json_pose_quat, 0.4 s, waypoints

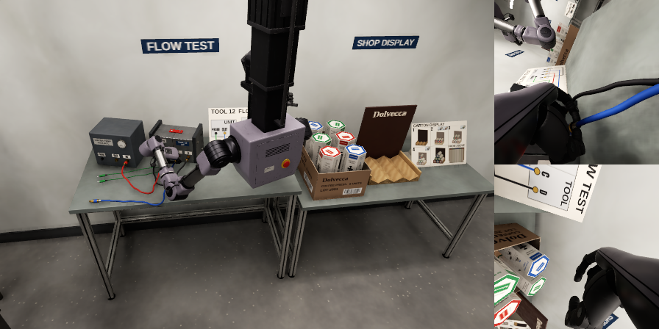R 302 -396 372, -33 -88 -35, 94 -25 -24, 13, tips 16 27 109, 23 66 110, 5 43 74, -11 40 66, -27 38 60. L 539 261 40, 40 -30 -87, 37 92 -15, 1, tips 15 -34 109, 22 -54 110, 5 -45 63, -12 -43 56, -28 -40 51. Base. Camera -1033 732 1191, 69 -42 -59, -50 -86 3
{"right": {"position": [0.302, -0.396, 0.372], "rotation": [0.263, 0.608, 0.551, -0.507], "gripper": 0.013, "thumb": [0.016, 0.027, 0.109], "index": [0.023, 0.066, 0.110], "middle": [0.005, 0.043, 0.074], "ring": [-0.011, 0.040, 0.066], "little": [-0.027, 0.038, 0.060]}, "left": {"position": [0.539, 0.261, 0.040], "rotation": [0.231, 0.164, 0.952, -0.116], "gripper": 0.001, "thumb": [0.015, -0.034, 0.109], "index": [0.022, -0.054, 0.110], "middle": [0.005, -0.045, 0.063], "ring": [-0.012, -0.043, 0.056], "little": [-0.028, -0.040, 0.051]}, "base": [0.000, 0.000, 0.000]}

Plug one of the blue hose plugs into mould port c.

{"right": {"position": [0.302, -0.396, 0.373]}, "left": {"position": [0.542, 0.258, 0.038], "rotation": [0.212, 0.144, 0.961, -0.099], "gripper": 0.000, "thumb": [0.016, -0.038, 0.106], "index": [0.022, -0.050, 0.108], "middle": [0.005, -0.044, 0.066], "ring": [-0.012, -0.042, 0.058], "little": [-0.028, -0.039, 0.053]}, "base": [0.000, 0.000, -0.001]}
